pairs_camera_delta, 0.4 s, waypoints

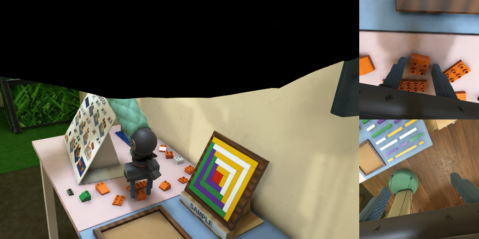R 91 -37 252, -7 92 38, 35 38 -86, 110. L -136 256 1070, -10 89 45, -92 9 -39, 48. Base. Camera 672, 6 -92 -38

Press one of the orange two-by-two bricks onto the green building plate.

R: position x=+0 y=+0 z=+0 | L: position x=+1 y=+3 z=+2 rotation rx=+0.0 ry=+0.0 rz=-0.1 grip=-40 | base forward=+0 left=+0 turn_left=+0.0
